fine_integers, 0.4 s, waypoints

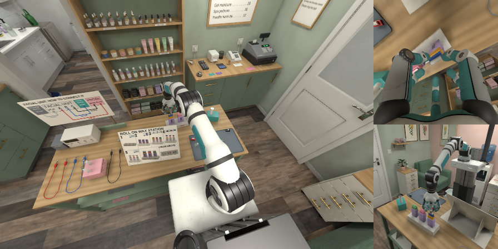R 768 126 217, 1 0 -100, 100 5 1, 52, tips 0 -33 147, 32 -11 146, 20 28 147, -20 28 146, -33 -11 146. Base. Head -14 53. Camera 17 170 1002, 59 -15 -80, -25 -97 0
76774,12564,21716,21626,22730,85,5227,0,-3346,14670,3245,-1063,14636,2013,2782,14674,-2045,2793,14642,-3295,-1089,14610,0,0,0,-2490,9203

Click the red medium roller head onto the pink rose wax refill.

68411,3314,19422,23605,20590,95,5220,0,-3290,14661,3230,-1068,14641,2061,2850,14641,-2074,2825,14688,-3350,-1085,14629,-21,16,-1,-2497,9202
